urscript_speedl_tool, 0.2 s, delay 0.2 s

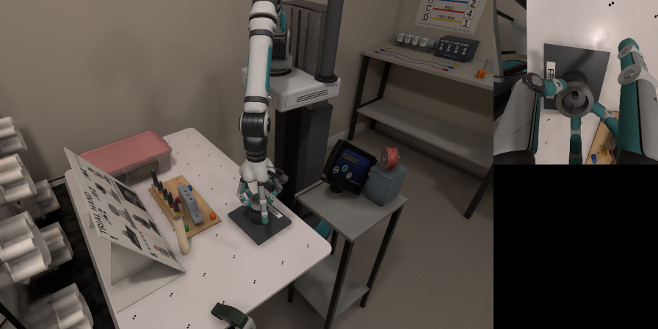R 14 647 686, 2 100 -8, -99 4 15, 51, tips 0 -35 146, 94 -30 144, 19 27 146, -20 27 146, -94 -30 144. Base. Camera 743, -2 60 80, 100 3 0

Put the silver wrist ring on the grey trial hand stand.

speedl(in_tool([0.000, 0.001, 0.023, 0.00, 0.00, 0.00]), a=5)
rq_move(196)
set_thumb([0.000, 0.000, 0.000])
set_index([0.000, 0.000, 0.000])
set_middle([0.000, 0.000, 0.000])
set_ring([0.000, 0.000, 0.000])
set_little([0.000, 0.000, 0.000])
set_base([0.000, 0.000, 0.00])
